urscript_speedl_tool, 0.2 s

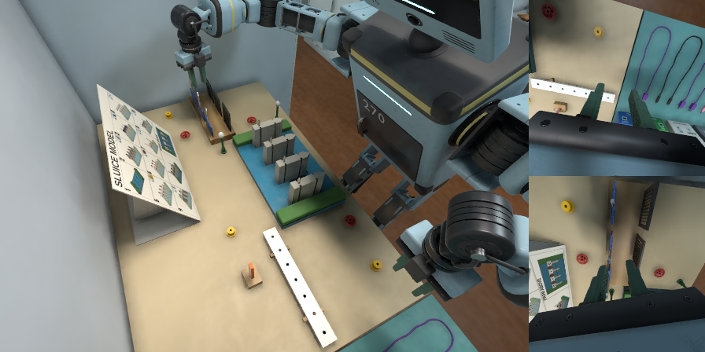R -228 580 875, 1 100 0, 71 -1 70, 30. L 281 525 165, 0 100 0, 44 0 -90, 41. Base. Camera 757, 1 79 61, 100 -1 0

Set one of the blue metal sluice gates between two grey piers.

speedl(in_tool([0.197, 0.018, 0.017, 0.01, 0.01, 0.84]), a=5) # right
rq_move(193) # right
speedl(in_tool([0.000, 0.000, 0.000, 0.00, 0.00, 0.00]), a=5) # left
rq_move(161) # left
set_base([0.000, 0.000, 0.00])
